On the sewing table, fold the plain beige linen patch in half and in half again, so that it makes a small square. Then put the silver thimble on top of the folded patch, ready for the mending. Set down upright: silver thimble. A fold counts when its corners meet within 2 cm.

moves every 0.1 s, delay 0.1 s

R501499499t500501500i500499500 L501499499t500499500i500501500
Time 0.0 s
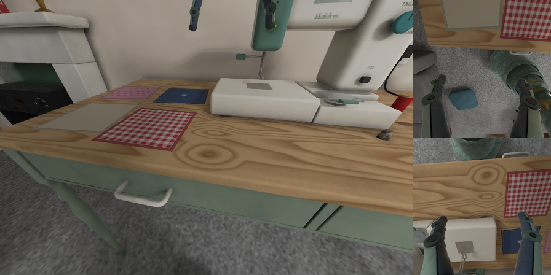C535 R505496305500600500402500520083t500451596i500549597e564460284 L421495297500600500598500480083t500550596i500451597e390475247

R498501500499503502500t500509500i500488500 L501500500t500490500i500512500
R494504502497508505500t500512500 L501501501t500488500
R488508505495514509500t500511499i500490499 L501501501t500489500i500511500
R484512508494519513500t500508499i500490499 Lt500492499i500510499
R481513509493522515500t500507500i500489500 Lt500494500i500511500
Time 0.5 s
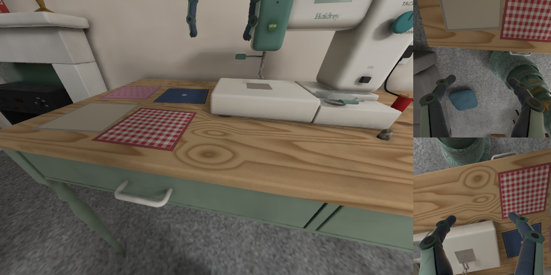C535 R498501308484598493411488543057t500465596i500533597e563465285 L421495298500600500598500480057t500535596i500467597e390475247

R481514508492522515500t500506500i500488500 Lt500495500i500511500
R480514508492522515500t500505500i500488500 Lt500495500i500512500
R480514508492523515500t500505500i500493500 Lt500494500i500510500
R481514508492523515500t500507500i500495500 Lt500493500i500505500
R481514508492523516500t500508500i500496500e499519499 Lt500492500i500504500
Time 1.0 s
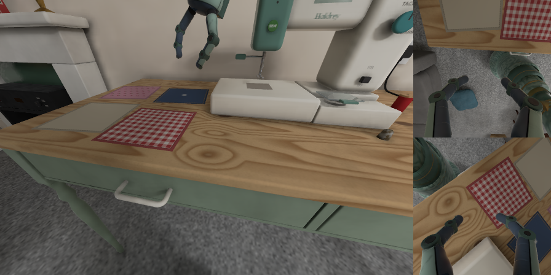C535 R487508313453588492443477579035t500474596i500521597e562477285 L421495298500600500598500480035t500526597i500480597e390475247

R480514508492523516500t500504500 Lt500496500
R481514508492522515500t500505500 Lt500495500
R480514507493522515500i500495499 Li500505499
R480514507493523515500t500510497i500485495 Lt500490498i500514496
R480514507492523515500t500504499i500494498 Lt500498500i500499500
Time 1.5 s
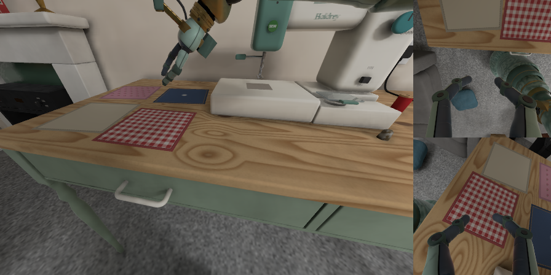C535 R475517318429570506489480597016t500484595i500511595e560488284 L421496298500600500598500480016t500516596i500489595e390475247

R480514506492523515500t500500501i500504501
R480514506492523515500
R479514506492522515500i500507502
R482513505493519513500t500499500
R487510502495515510500
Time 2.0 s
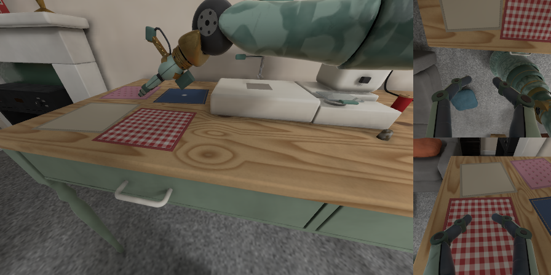C535 R464524323420553528531497595025t500482597i500518597e555500281 L421496298500600500598500480025t500518597i500482597e390475247

R492505500497510507500
Re497503500
hold
hold
hold
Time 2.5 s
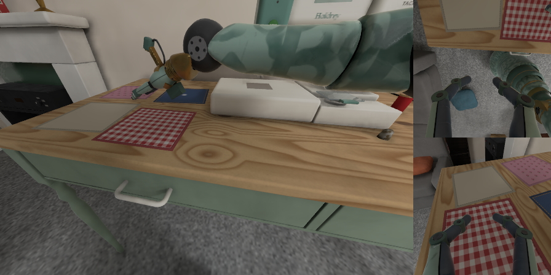C535 R462525323419550532537500593026t500481596i500518597e554503280 L421495298500600500598500480025t500518597i500482597e390475247

hold
L501499498
R501499498 L501498498
L501498498
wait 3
L501500500501500500500
L502501503502501499500
L502502506504502498500
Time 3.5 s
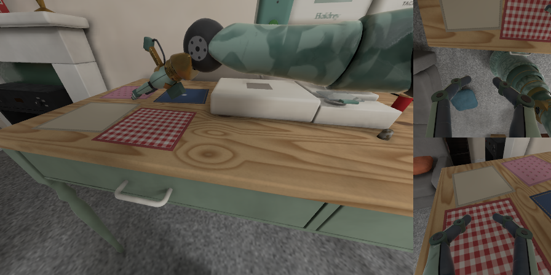C535 R462525323419550532537500593026t500481596i500518597e554503280 L422495298500600501598500480025t500518597i500482597e390475247

L503503510507503497500
L503504515509503496500
Re499500500 L503506519511504496500e501506502
L503507522514506496500e501509501
L502506526516507496500e501506502
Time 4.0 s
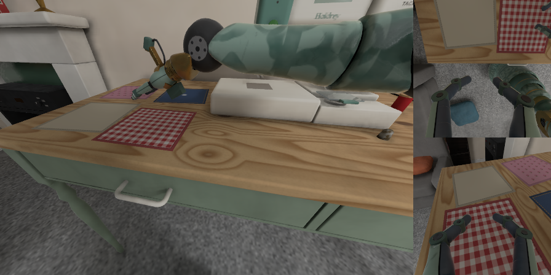C535 R462525323419550532537500593026t500481596i500518597e554503280 L423499308509598519596497472025t500518597i500482597e390477247

L502506529518508497500e501505502
L502506532521510498500e501507501
L501504534524511499500e501510500
L501503535526512501500e502509503
L501501536528513504500e502508504
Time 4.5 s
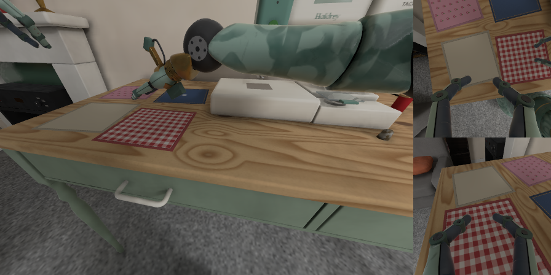C535 R462525323419550532537500593026t500481596i500518597e554503280 L424502327519582554589510455026t500518597i500482597e391482248

L502499535530514507500e502510503
L504497533532515510500e503511505
L507494531533516513500e503511506
L510492529535517516500e504511509
L515489524537517519500e504510509
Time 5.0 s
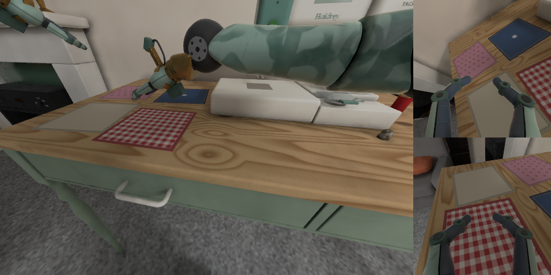C535 R462525323419550532537500593026t500481596i500518597e554503280 L426500347527543586566557451026t500519597i500482597e392488251

L520485519538517521500e505509512
L525482513538517524500e506508515
L530481508537517526500
L535481503535518527500
L538483498533518528500
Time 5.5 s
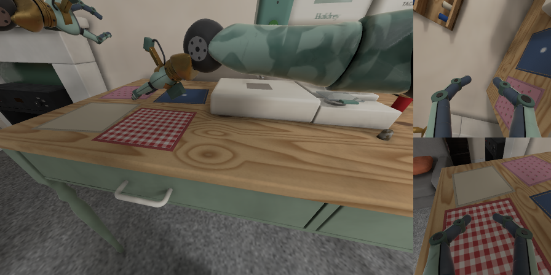C535 R462525323419550532537500593026t500481596i500518597e554503280 L441490354549497587517598494026t500519597i500482597e395492258

L540488492532519529500e506498518
L540494487531521530500e506498517
L539501484529522531500e506495517
L536508481528523532500e506492518
L531515479527523533500e505491516
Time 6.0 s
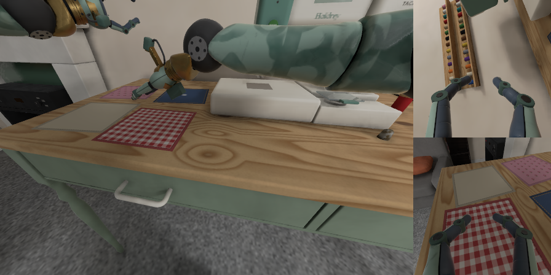C535 R462525323419550532537500593026t500481596i500518597e554503280 L461487348580490559476585547026t500519597i500482597e398489267

L524521479524523533500e505490515
L516525480522524533500e505490513
L508529482519524533500e505490512
L499532484517522534500e505490512
L490531487515521533500e504489510
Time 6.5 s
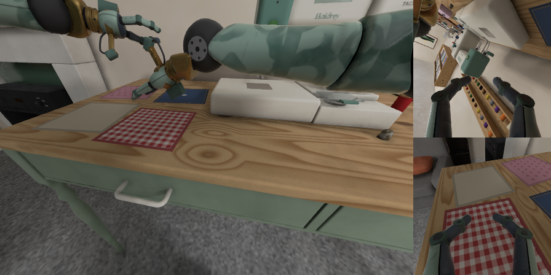C535 R462525323419550532537500593026t500481596i500518597e554503280 L470502338593529521469536588026t500519597i500482597e400483273

L482529490512519532500e503487508
L477526492509517532500e503487507
L472523494508516531500e503487507
L468519496506514529500e502490504
L466514497504511526500e502492504
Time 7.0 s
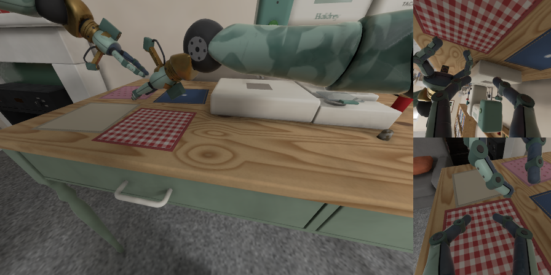C535 R462525323419550532537500593026t500481596i500518597e554503280 L457518333565576503491503600026t500519597i500482597e401476276

L467510498503509524500e502491504
R501499498 L469506499502508522500e502491504
L471503499501507519500e502491504
L474501499500505516500
L479500499500504514500
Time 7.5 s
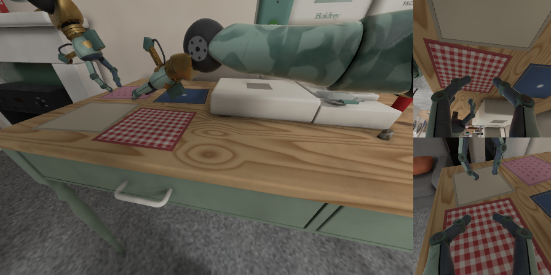C535 R462525322419550532537500593026t500481596i500518597e554503280 L439523333529596499506499600026t500519597i500482597e401472276

L484499498500503511500
L489499498500502507500
L493499499500501504500
hold
hold
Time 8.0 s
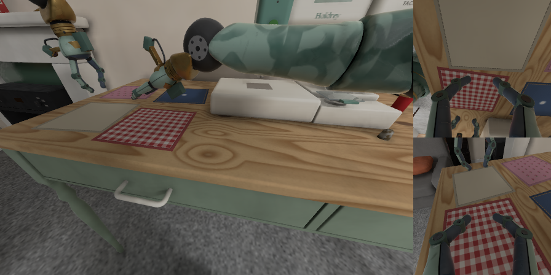C535 R463525322419550532537500593026t500481596i500518597e554503280 L431523333514599498511500599026t500519597i500482597e401471276

hold
L501504499e502498503
L501509500
L501515502
L501520503
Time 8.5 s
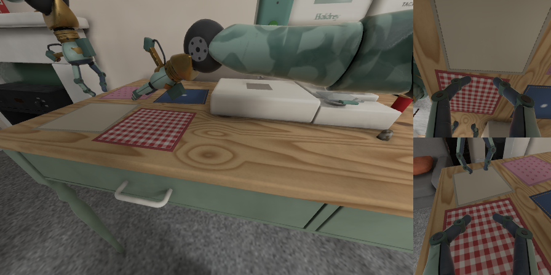C535 R463525322419550532537500593026t500481596i500518597e554503280 L431529334514599498511501599026t500519597i500482597e402472277

L501522503501499501500
L500522502
L500517501
L501512500
L501509499
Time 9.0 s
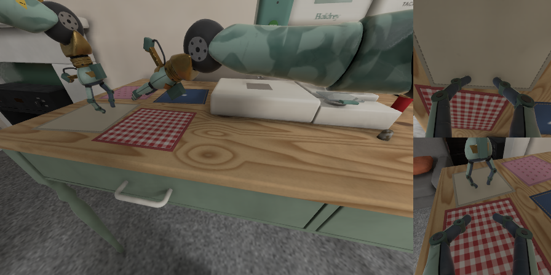C535 R464521324419550531536500593026t500481596i500518597e555499282 L433535337514599499509500600026t500519597i500482597e405471281

L501506499
L501504499
L501503499
hold
L500500499
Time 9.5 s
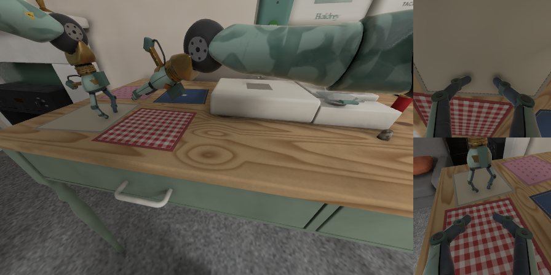C535 R464521324419550531536500593026t500481596i500518597e555499282 L433537337514599499509500600026t500518597i500482597e406472282

hold
hold
L501500499
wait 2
Lt500495500i500505500
hold
Lt500495500
Lt500495500i500505500
Lt500495500i500504500
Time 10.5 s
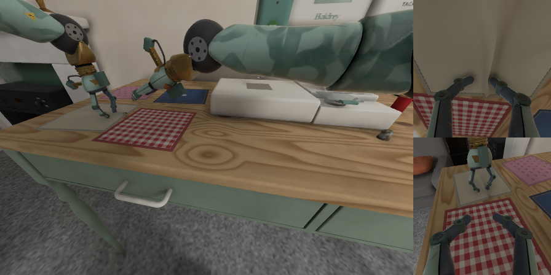C535 R462525323419550532537500593026t500481596i500518597e554503280 L431541336514599499510500600016t500514597i500486597e404476280

Lt500495500i500504500
L500501498t500495500i500505500
Lt500495500
Lt500495500i500505500
L501501498499500500500t500494500i500505500
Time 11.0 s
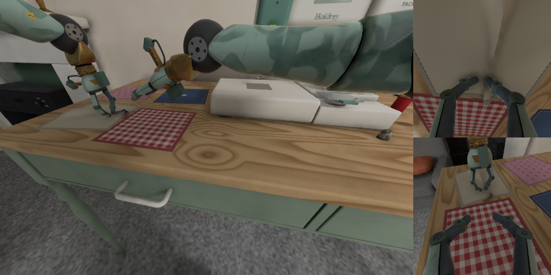C535 R462525323419550532537500593026t500481596i500518597e554503280 L431541336514599499510499600003t500507597i500493597e404476280

Lt500494500i500505500
Lt500495500i500505500
Lt500494500i500505500
Lt500494499i500506499
Li500507499
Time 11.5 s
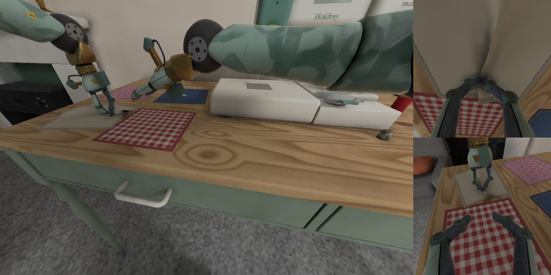C535 R462525322419550532537500593026t500481596i500518597e554503280 L431541336514599499510500600000t500502598i500496598e405476281

Lt500495497i500506497
L500502498t500490495i500513493
L500502498t500487493i500518490
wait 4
R497501501 L500501498t500486492i500519489
R493504504 L500500498
R490507507 L500497498
R487510509 L500495498
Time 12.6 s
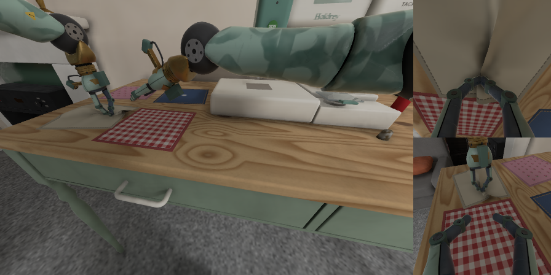C535 R459527325419550532537500593026t500481596i500518597e550503281 L431541336514599498510500600000t500501597i500496598e404476280

R486510509500499500500 L501492499
R486510509 L501490499t500487493i500518489
R486510510 L501490499t500486492i500520488
R486510509 L501492498
R489508507 L501494498
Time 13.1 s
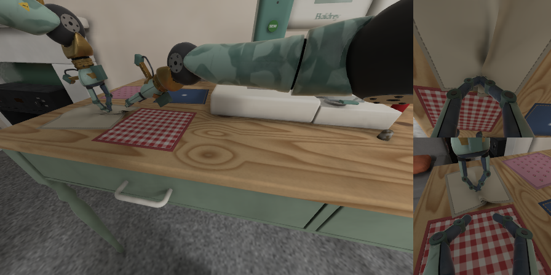C535 R453529332419550530535501594026t500481596i500518597e539500284 L433533337514599498509500600000t500501597i500496598e405470281

R493505504501499500500 L501495499t500498498i500507497
R497502501
R499500500500500500500
hold
R501499498 Li500508497
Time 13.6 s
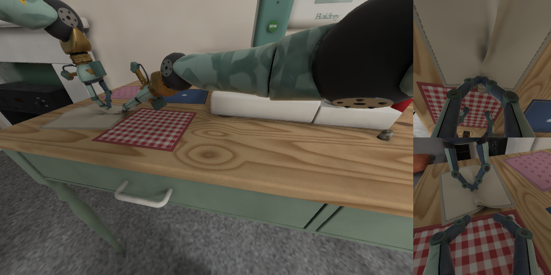C535 R450531334419550530534500594026t500481596i500518597e535500283 L433532337514599498509500600000t500503597i500496598e405470281

Li500508496
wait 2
Lt500495497
hold
Li500508496
hold
R499499498 L497497499t500498498i500505497
R497500499 L493494499500500501500t500506499i500495499
R494501499500501500500 L486492500500500502500t500514500i500486500
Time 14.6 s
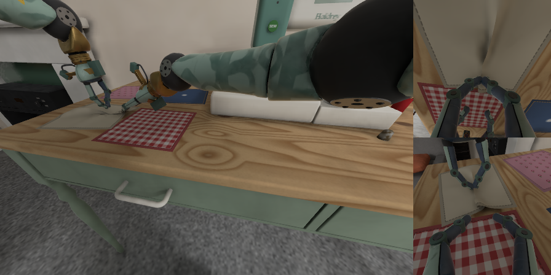C535 R450531335419550530535500594026t500481596i500518597e534500283 L431531337513599498509500600000t500505596i500496597e405470281

R491502499500501501500 L478492502501500503500t500515500i500484500
R489503500501501501500 L474494502501500504500
R490504501501502501500 L473496501501500504500i500494500
R490504501 L473497501500500504500t500501500
R490505500500501501500 L473498501500500504500
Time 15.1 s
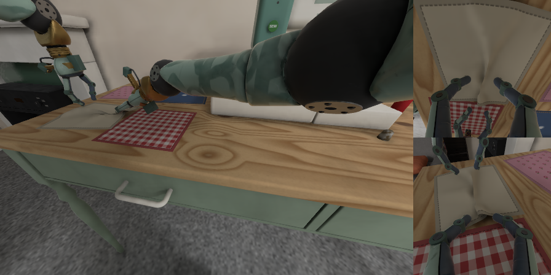C535 R442538334419548533537500593026t500481596i500518597e524505279 L414532337506600499510500600027t500520596i500481597e402473277

R493505499 L473499502501500504500
R495504498501501500500 L472499501501500504500t500499500i500501500
R497503498 L476500500500500503500e502498503
R499504499 L482500500500500502500
R500502499 L490498501501500502500
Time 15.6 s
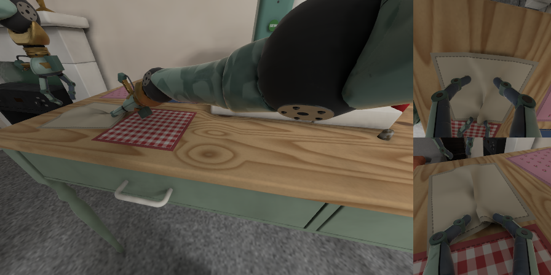C535 R439541335419548534538500592026t500481596i500518597e519505277 L401532338501600500510500600026t500519596i500482597e402473277

L497499499
hold
hold
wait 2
R502498497
R502497497
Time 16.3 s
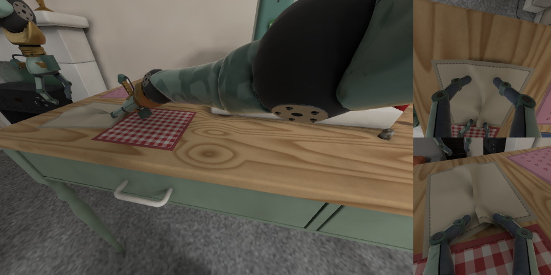C535 R442541339420548535540500592026t500481596i500518597e520505280 L403532344500600500511500599026t500519596i500482597e403472282

hold
hold
hold
L503501499
L504504500
L505509500
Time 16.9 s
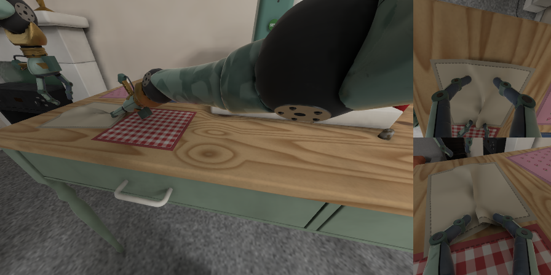C535 R442540339420548535540500592026t500481596i500518597e520505280 L404533344500600500511500599026t500519596i500482597e404473282

L506511500
L505509500
L503507499
L502506499
L501506499
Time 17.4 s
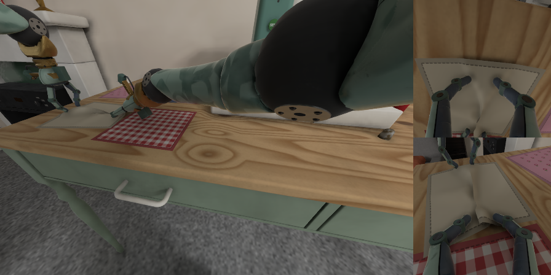C534 R439540337419548534538500592026t500481596i500518597e519504280 L404538342500600500510500600026t500519596i500482597e404474282

L501505499
L501503499
hold
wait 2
Rt500505500i500495500 Lt500496500i500504500
hold
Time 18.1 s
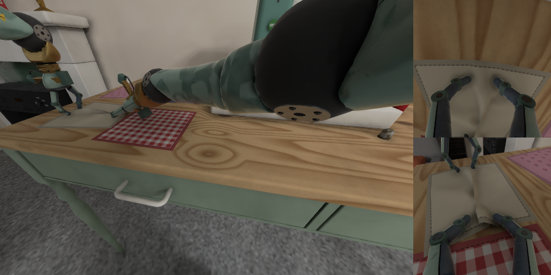C535 R439541334419548534538500592024t500482596i500517597e519505277 L403541340500600500510500600025t500518596i500482596e404475280

Rt500505500i500495500 Lt500496500
Rt500505500i500495500 Lt500496500i500504500
Rt500505500i500495500 L500500498t500496500i500504500
Rt500505500i500495500 Lt500496500i500504500
Rt500505500i500495500 Lt500496500i500504500
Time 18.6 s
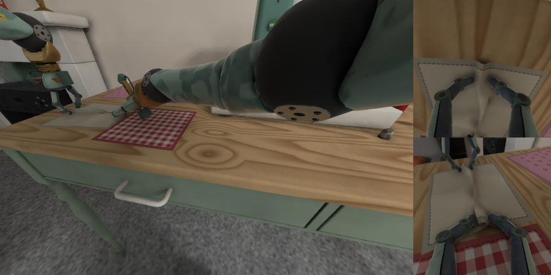C535 R439541334419548534538500592008t500491596i500510597e519505277 L403541340500600500510500600013t500512596i500487596e404475279

Rt500505500i500495500 L501500498t500496501i500504501
Rt500505500i500495500 Lt500496501
Rt500505500i500495500 Lt500496500i500504500
Rt500505500i500494500 Lt500495500i500505500
Rt500506499i500493499 Lt500495500i500505500
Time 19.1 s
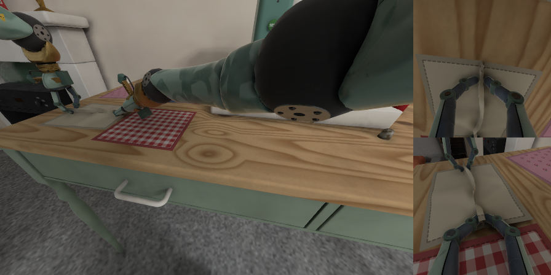C535 R439541334419548534538500592000t500496598i500506598e519505277 L403541340500600501510499600001t500505596i500493596e404475279

Rt500507499i500492499 Lt500496500i500504500
Rt500508496i500489495 Lt500495500i500505500
Rt500513493i500482490 Lt500499500i500506500
Rt500516491i500478487 Lt500498499i500503499
Ri500479488 Lt500492496i500510495
Lt500487493i500516491
Lt500487493i500517491
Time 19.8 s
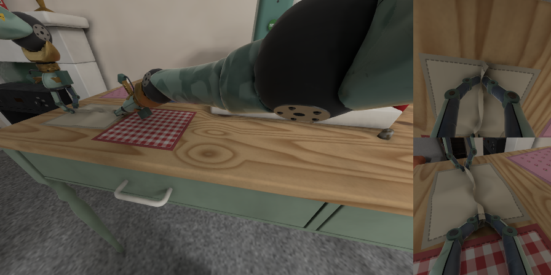C535 R439541334419548534538500592000t500496598i500505599e518505277 L403540340500600501510499600000t500504597i500494597e404475280

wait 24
Ri500478488 Lt500487493i500518490
Rt500517491i500477487 L500500498t500486493i500519490
R501495498 L500496498
R502490498500499500500 L501492498
R503485498 L501486498
R502482497500498500500 L500481498
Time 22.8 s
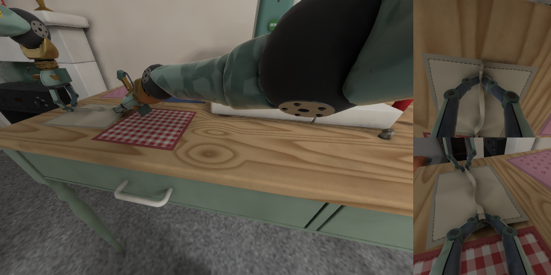C534 R440536337419548533537500593000t500496598i500505599e521503281 L403536342500600500509500600000t500504597i500494597e403473281

R503478497499497499500e506487508 L500478498500501500500
R503476498499496499500e505484509 L500476499
R504475498500496499500e506486508 L500475499500501500500
R503475498500497499500e505489506 L500474499
R503476498500497499500 L501475499500501500500
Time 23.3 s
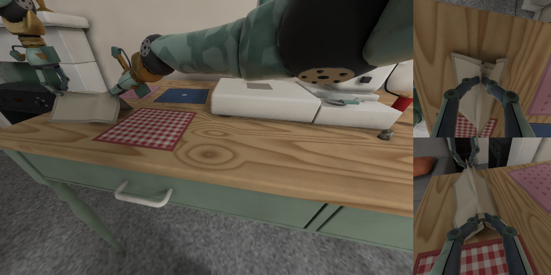C535 R442522336418550527531500595000t500496598i500505599e527493285 L404521341500600500511500599000t500504597i500494597e403467278

R503479498499497499500 L500479498
R502483498499498499500 L500483498500501500500
R502488498 L500487499
R502493498 L501493499
hold
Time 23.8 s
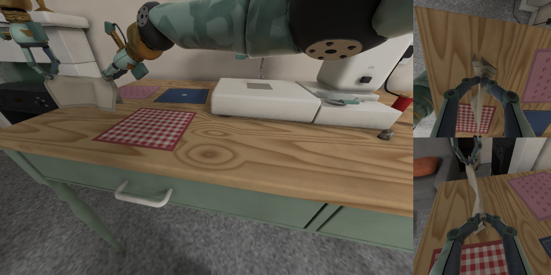C535 R441518334418551524529501596000t500496598i500505599e527494284 L403518340500600500512500599000t500504597i500494597e401469276

R501498498
hold
hold
hold
hold
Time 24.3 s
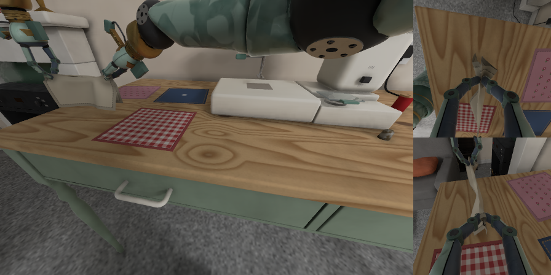C535 R442514336418551524528501596000t500496598i500505599e528489287 L404514341500600500512500599000t500504597i500494597e403465278

hold
hold
hold
hold
hold
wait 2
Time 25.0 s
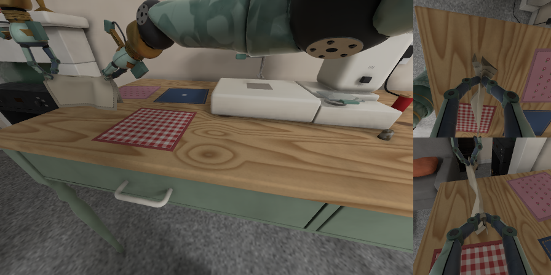C535 R442514336418551524528501596000t500496598i500505599e528490287 L404514341500600500512500599000t500504597i500494597e403465278

hold
hold
hold
hold
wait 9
R511498497501500499500 L510498496
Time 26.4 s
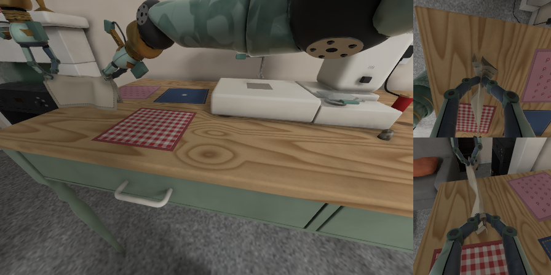C535 R443514336418552524528500596000t500496598i500505599e528490287 L404514341500600500512500599000t500504597i500494597e403465278

R522498494502499499500 L522497495501500500500
R535497492503499499500 L534496494503500500500
R543497492504499498500e545500502 L542497492504500500500
R546497492505499497500e546497499 L546497492505501499500
R547497492505499497500 L546497493507501499500
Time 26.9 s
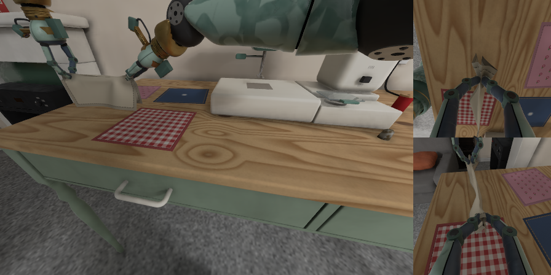C535 R461513333419553526527493596000t500496598i500505599e549490288 L423513338501600506513494599000t500504597i500494597e402465276

R547498493506499496500 L547498494508500499500
R546498493507498496500 L547499494508500499500
R546498494507498495500 L546499494508501499500e507495512
R547499494508499495500 L546499494509501499500
R547499494508499495500 L547500495509501498500
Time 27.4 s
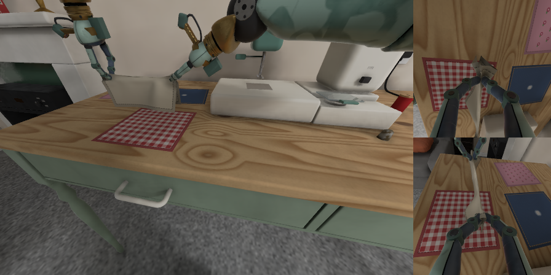C535 R486513330423556531523479595000t500496598i500505599e572489281 L448513336502598521513479597000t500504597i500494597e404464280

R546499494508498494500e534494482 L547500495509501498500
R546499494508499494500e532493480 L546500495509501499500
R546500494508499495500e530495477 L546501494509501499500
R546500493508499495500e528495475 L546501494509500499500
R546501493507499495500 L546501494508500498500
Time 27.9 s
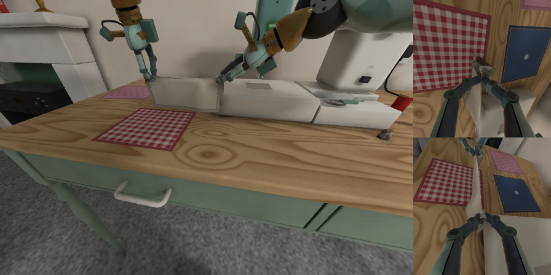C535 R514513328429558539518461590000t500496598i500505599e589485268 L476513334506592539514461591000t500504597i500494597e415463291

R547501493506500495500 L546502494507501498500e534496524
R546502493506500495500 L545503493507501499500e537498523
R545503492505500496500 L545503492506500499500e538501521
R543504491504500497500 L543504491504500499500
R535503491503500498500 L535504491503500500500
